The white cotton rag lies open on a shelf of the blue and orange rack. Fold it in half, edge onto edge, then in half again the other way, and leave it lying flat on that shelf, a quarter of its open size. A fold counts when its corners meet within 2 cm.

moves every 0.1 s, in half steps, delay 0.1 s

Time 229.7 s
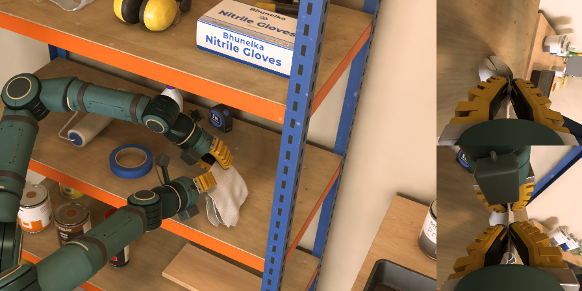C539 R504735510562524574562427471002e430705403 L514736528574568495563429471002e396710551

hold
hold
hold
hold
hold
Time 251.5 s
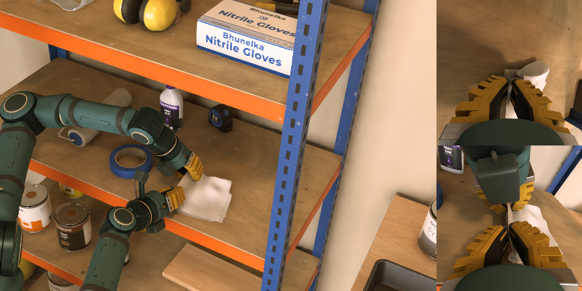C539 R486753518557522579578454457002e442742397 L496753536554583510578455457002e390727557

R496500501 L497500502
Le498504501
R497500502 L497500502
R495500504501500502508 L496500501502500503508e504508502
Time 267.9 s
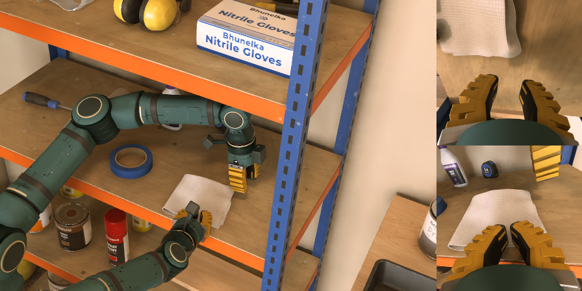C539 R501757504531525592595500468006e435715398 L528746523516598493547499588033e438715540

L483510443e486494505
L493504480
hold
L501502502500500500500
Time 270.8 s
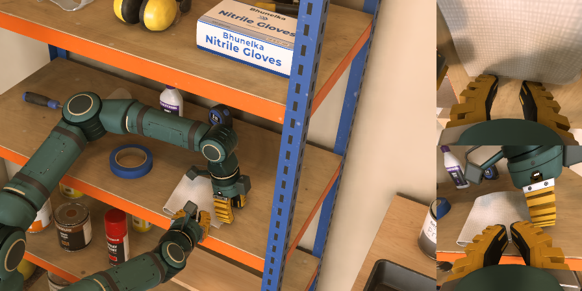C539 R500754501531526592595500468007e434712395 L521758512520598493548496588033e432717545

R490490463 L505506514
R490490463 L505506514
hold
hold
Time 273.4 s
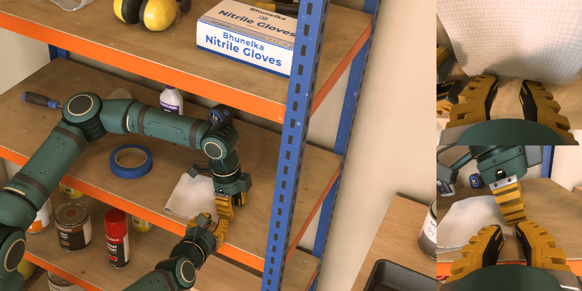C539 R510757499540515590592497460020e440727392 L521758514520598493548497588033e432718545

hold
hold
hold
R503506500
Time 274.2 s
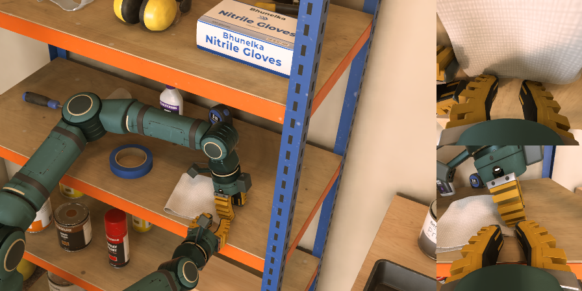C539 R511758499539514591592497461021e439726394 L521758514520598493548497588033e432718545

R518508494
R521508495
R519506496
hold
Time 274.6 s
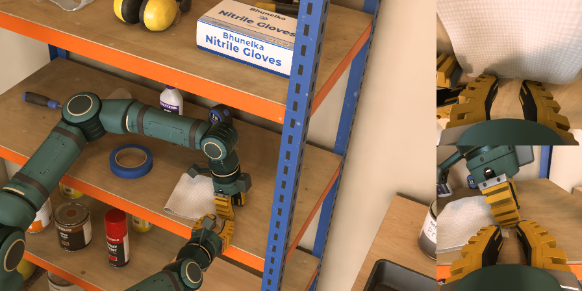C539 R513758499539514591592497461022e439727395 L521758514520598493548497588032e432718545

hold
hold
hold
hold
hold
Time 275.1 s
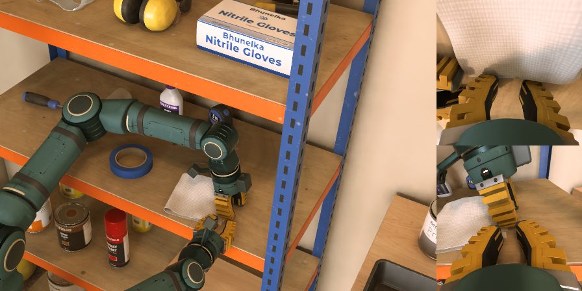C539 R514758499539514591592497461021e439726396 L521758514520598493548497588033e432718545

R503504498497502500500
R500500497
R491500501
R482500506
R485500511
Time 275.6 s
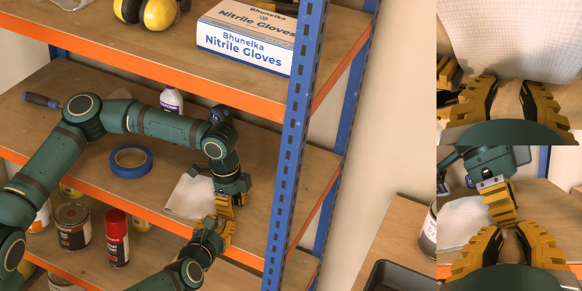C539 R513758499540515590591496460020e439727394 L521758514520598493548497588033e432718545

R495500511
R503502510
R504502509
R504506505
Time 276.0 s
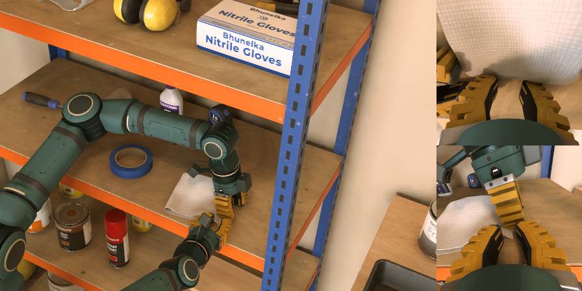C539 R512758501540515590592496460020e439727395 L521758514520598493548497588033e432718545

R502508503
hold
hold
hold
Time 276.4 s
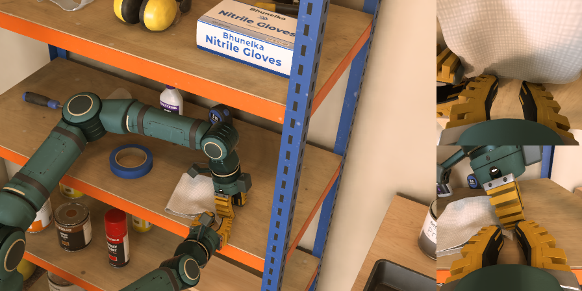C539 R512758501540514590592496460020e439727395 L521758514520598493548497588033e432718545

R500506500
R498504497
R493504490
R485502483
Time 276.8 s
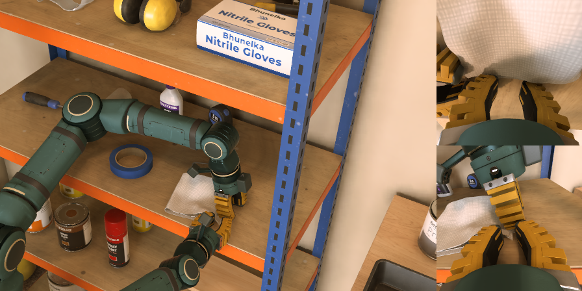C539 R511758500540514590591496460020e440727394 L521758514520598493548497588033e432718545

R479496485
R476490490
R483488497
hold
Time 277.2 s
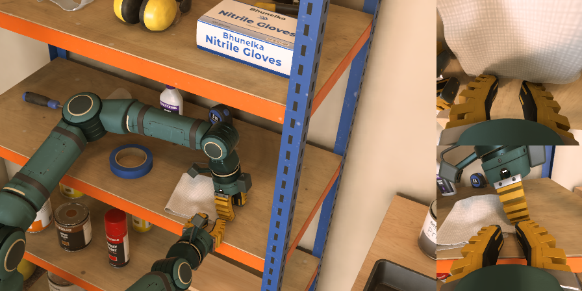C539 R507756498540515590591496460020e440729388 L521758514520598493548497588033e432718545

hold
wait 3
R503502500
hold
hold
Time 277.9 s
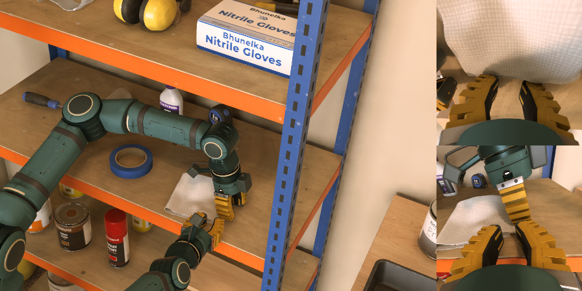C539 R507756498540515590592496460020e440728388 L521758514520598493548497588033e432718545

hold
R510502503
R518504504
R520502510
R517500513
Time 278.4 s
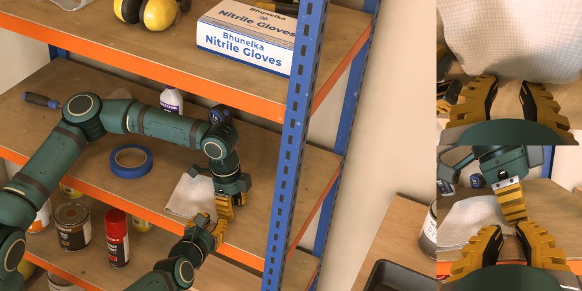C539 R510757499540515590592496460020e439727392 L521758514520598493548497588033e432718545

R513500515
R509500513
R504504509
R502506503
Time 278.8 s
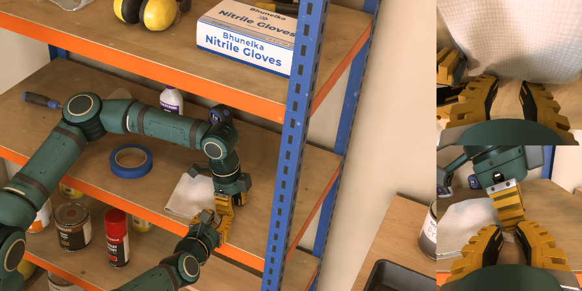C539 R512757502540515590592496460020e439726396 L521758514520598493548497588033e432718545

R501508502
R502508499
hold
hold
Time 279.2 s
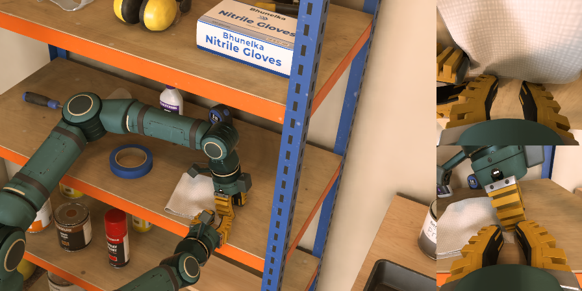C539 R512757502540514590592496460020e439727396 L521758514520598493548497588033e432718545

hold
R500506500
R496506498
R495506496
R496506495
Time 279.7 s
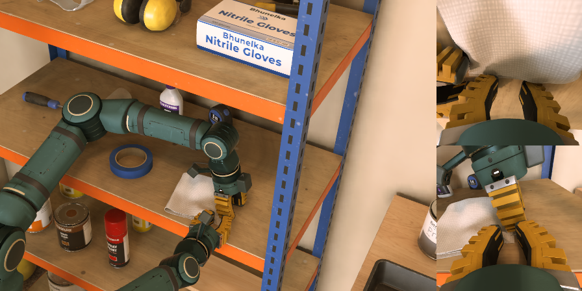C539 R512757502540514590591496460020e439727396 L521758514520598493548497588033e432718545

hold
hold
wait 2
R500500500
R500496500
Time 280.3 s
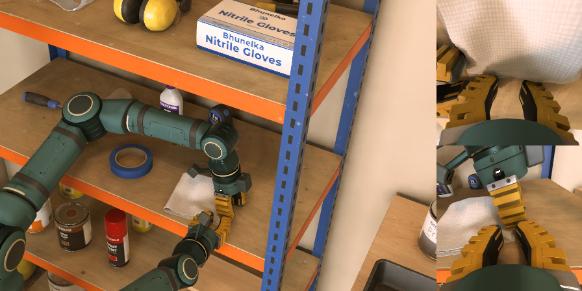C539 R511757501540514590591496460020e440727394 L521758514520598493548497588033e432718545

R499494498
R498496497
R498502497
R499506498
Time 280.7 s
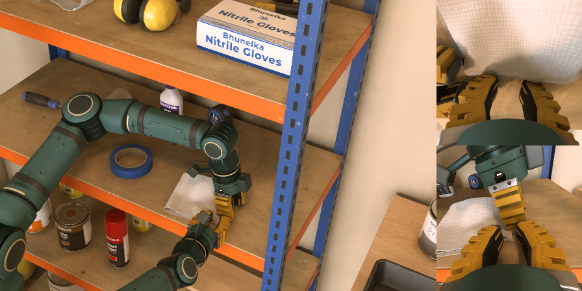C539 R511757501540515590592496460020e439727394 L521758514520598493548497588033e432718545

R500508500
R502508499
hold
hold
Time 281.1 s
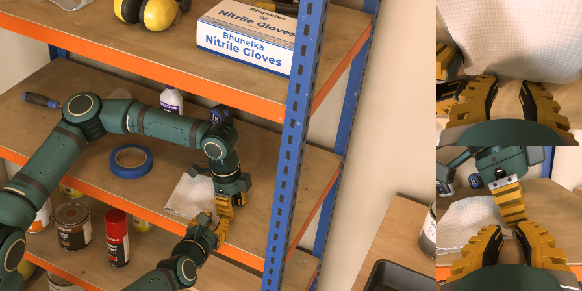C539 R510758500540514590592496460020e440728393 L521758514520598493548497588033e432718545

hold
R506506498
R509506496
R514506495
R515504494
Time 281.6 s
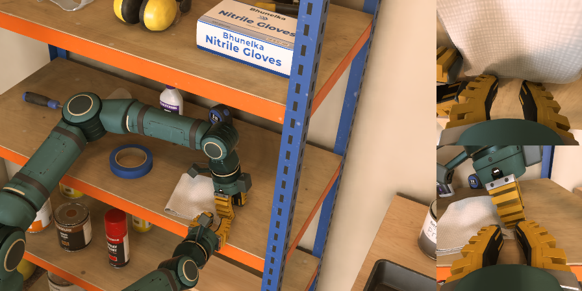C539 R512758500540514591592497460021e439727394 L521758514520598493548497588033e432718545

R516506495
R514506495
R510506497
hold
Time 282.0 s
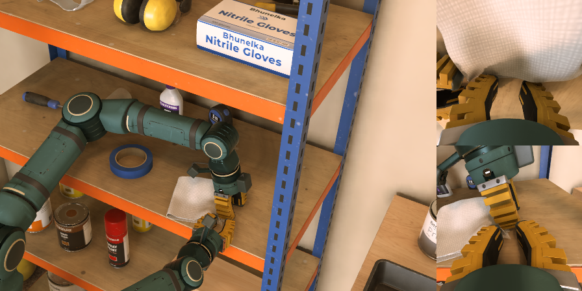C539 R514758499540514591592497460021e439726396 L521758514520598493548497588033e432718545

hold
hold
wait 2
L499504498
L496504495
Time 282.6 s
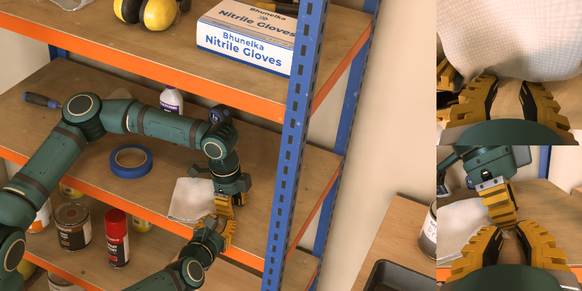C539 R514758499540514591592497460021e439726396 L521758514520598493548497588032e432718545

L494504492
L494504492
hold
hold
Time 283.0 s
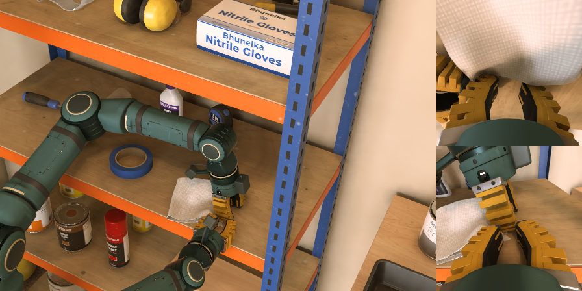C539 R514758499540514591592497460021e439726396 L520758513520598493548497588032e431717545

hold
L500500500
L503494500
L513486501
L520474500
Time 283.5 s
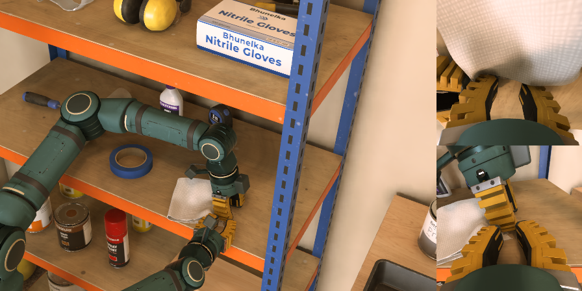C539 R514758499540514591592497460021e439726396 L520757513520598493548497588033e432716544

L524458505
L520446508e520484483
L515458507e513490488
hold
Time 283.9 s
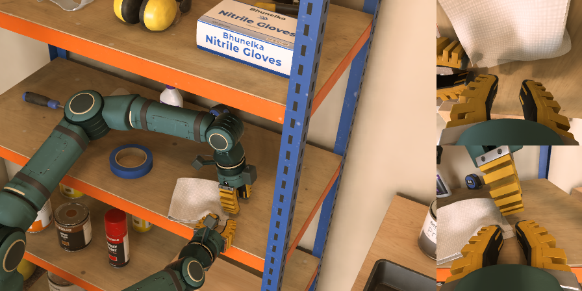C539 R514758499540514591592497460021e439726396 L524750514520598493548497588033e435714542

hold
hold
hold
L489494535500486503500
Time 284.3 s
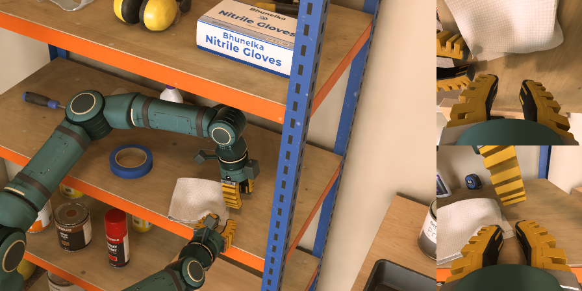C539 R514758499540514591592497460021e439726396 L525748514520598493548496588033e435714541

L476490569500472507500
L467490588499464508500
L470498581499464508500e469494512
L475512570500468507500e475502513
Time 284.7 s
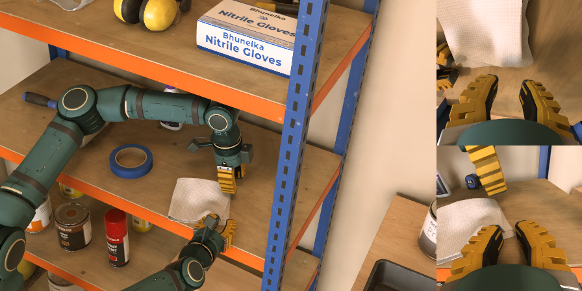C539 R514758499540514591592497460021e439726396 L519746529516599496528499596033e429711543

L481524559500474507500e484508512
L489534540501482504500
L496538522
L501536514
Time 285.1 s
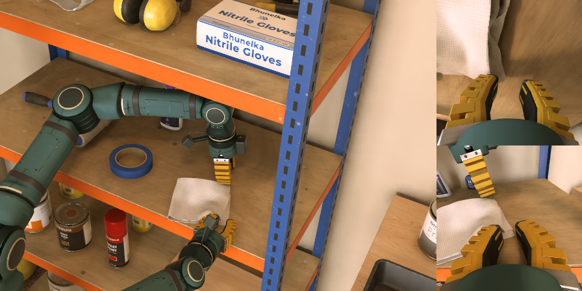C539 R514758499540514591592497460021e439726396 L517752538513599499515499599033e426713545

L502526516500500500500
L502516520
L504506522
L504496519
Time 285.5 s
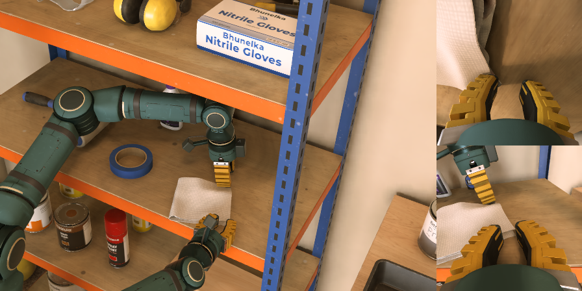C539 R514758499540514591592497460020e439726396 L517756541513599498514500599033e426715546

L503486515
L502464506
L497448492e500480490
L476448463e479472495
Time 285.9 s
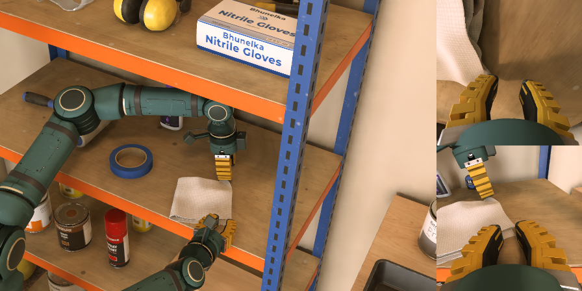C539 R514758499540514591592497460021e439726396 L517751544514599499515499599033e427714546

L454462437e458466501
L441474422500500503500e453460500
L442482416500500507500e464464494
L447490413499500513500e479468488
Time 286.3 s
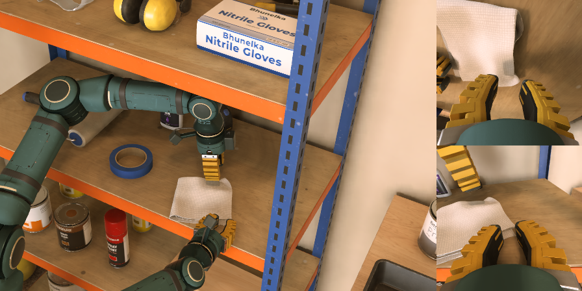C539 R514758499540514591592497460021e439726396 L507743529512599499514499599033e418705545

L454496412501500514500e494472485
L471500442501500512500
L489502478
hold
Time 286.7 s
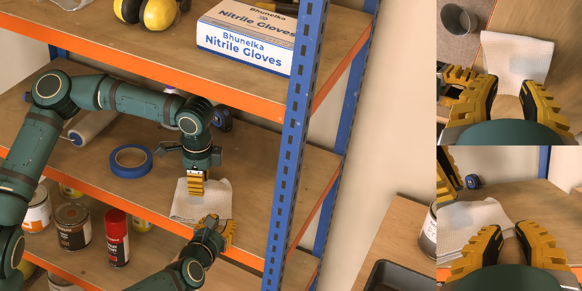C539 R514758499540514591592497460020e439726396 L500742517505600500515499599033e417701542

hold
hold
hold
R502498499
R499492498498498501500
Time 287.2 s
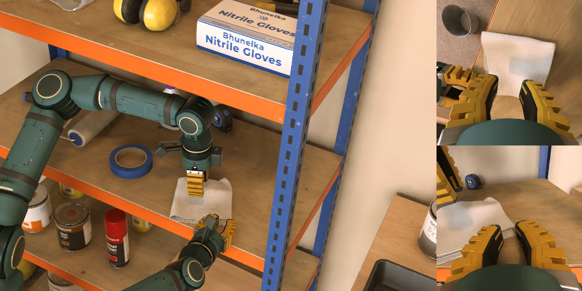C539 R514758499540514590592497460020e439726396 L500742517505600500515499599033e417701542

R489490491501494504500
R477490485502488506500
R470494482503486508500
R472496488503486508500
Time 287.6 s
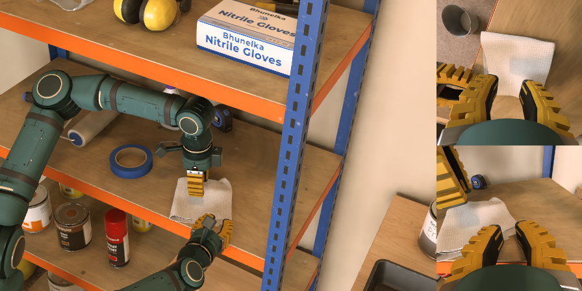C539 R511756496534515593594500466020e438722394 L500742517505600500515499599033e417701543

R481498494502490506500
hold
R500500500500498500500
hold
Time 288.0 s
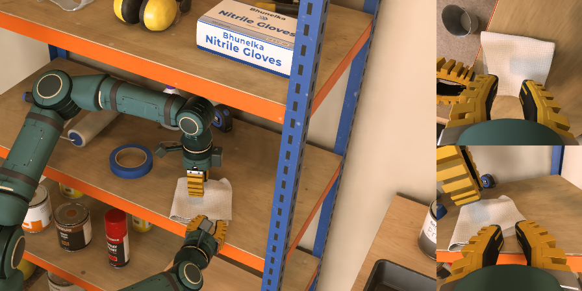C539 R508755496529515595595503470020e438720393 L500743517505600500515499599033e417701543

hold
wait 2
R498500501
hold
hold
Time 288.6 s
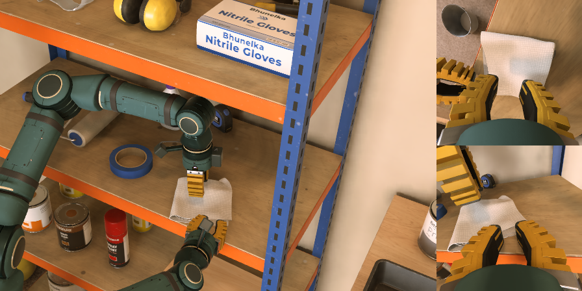C539 R508755496529515595595503470020e438720393 L500743517505600500515499599033e417701542

hold
R495500511500504497500
R490502524500508497500
R495506531
R502504526500504500500
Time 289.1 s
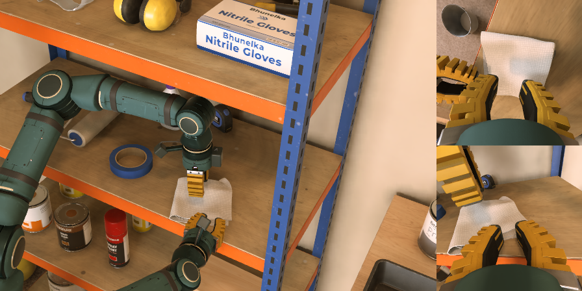C539 R507755498532514594595502468020e438721393 L500743517505600500515499599033e417701543

R503506515
R502510506
R503514500
R502514499 L500500500
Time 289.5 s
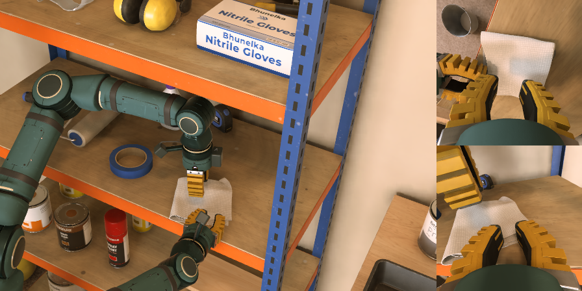C539 R508757502533514593594502466020e439724396 L500743517505600500515499599033e417701542

hold
hold
hold
R500510500500500503500
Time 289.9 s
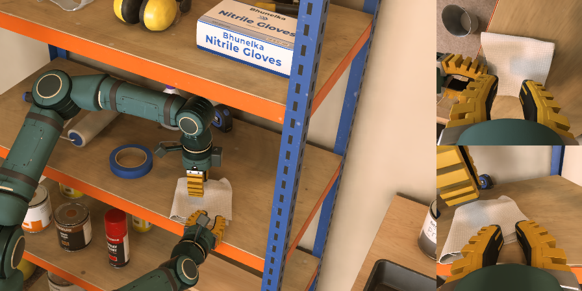C539 R508758502533513593594502466020e439725396 L500742517505600500515499599033e417701543

R500510500501500504500
hold
hold
R500510500500500503500
hold
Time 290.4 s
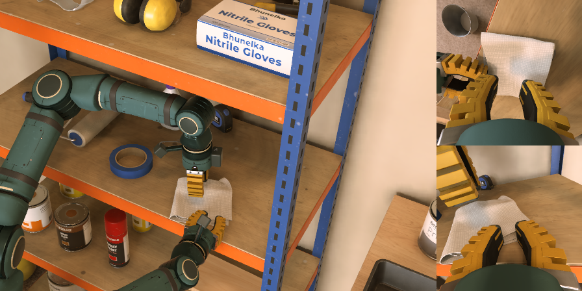C539 R508758502533513594594504466020e439725396 L500742517505600500515499599033e417701542

R500510500498500504500
hold
hold
hold
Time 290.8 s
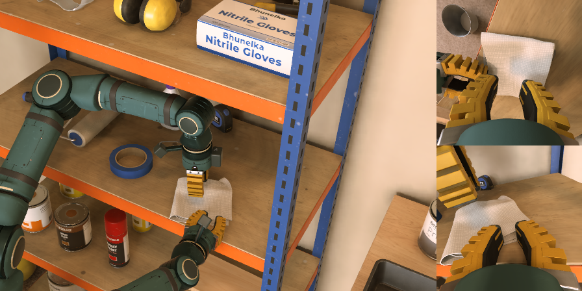C539 R508758502533513594594506466020e439725396 L500742517505600500515499599033e417701542

R498510501498500501514
R496510501498500501507
R494510502
R492510503499500498511
R497510502
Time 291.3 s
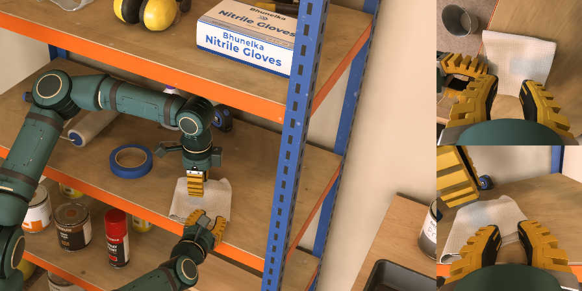C539 R507758502533513594594506466035e439725395 L500742517505600500515499599033e417701542

R497510502
R495510504498498501504
R494510502497498500500
R497510502
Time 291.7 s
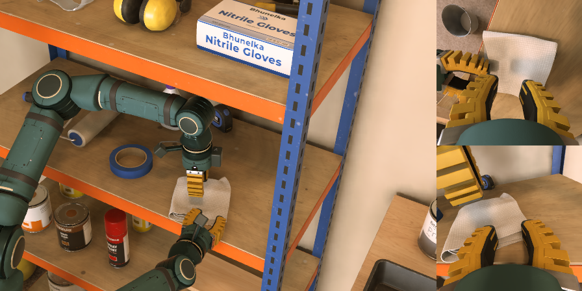C539 R506758502533513594594504467037e439725395 L500742517505600500515499599033e417701542

hold
hold
hold
hold
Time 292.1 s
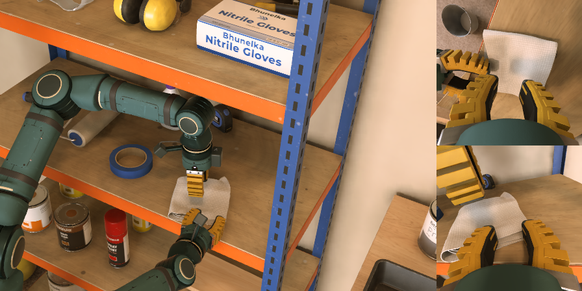C539 R506758502533513594594504466037e439725395 L500742517505600500515499599033e417701542

R498502501
R499496498
R496490488
R492484471498500501507
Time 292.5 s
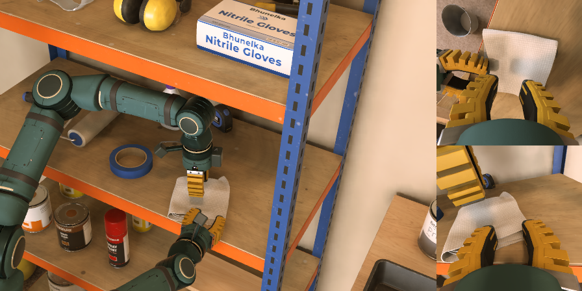C539 R506757502533514594594504467038e439724395 L500743517505600500515499599033e417701542

R491478450492498499500
R491474440483496497500
R494480455486496498500
hold
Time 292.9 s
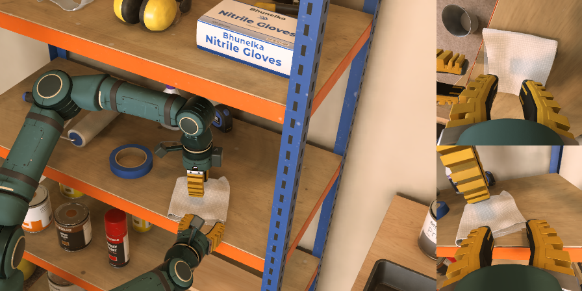C539 R504753492532520593595501468047e436716388 L500742517505600500515499599033e417701542

hold
hold
hold
hold
R502500499
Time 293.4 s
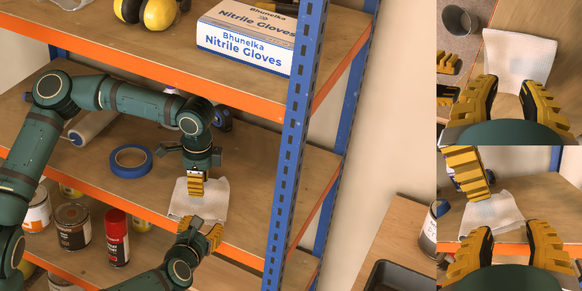C539 R504753491531521593595500468047e435713388 L500742517505600500515499599033e417701542

hold
hold
R507508520506504501471
R513516538511508505500
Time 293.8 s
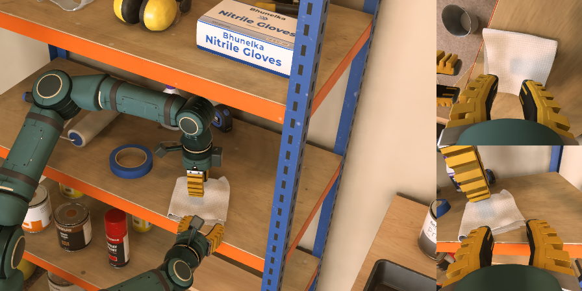C539 R504753492532520593595501468047e436714388 L500742517505600500515499599033e417701543

R514522547512508506500
R513514538510508503500
R510508530507506500500
R508504521
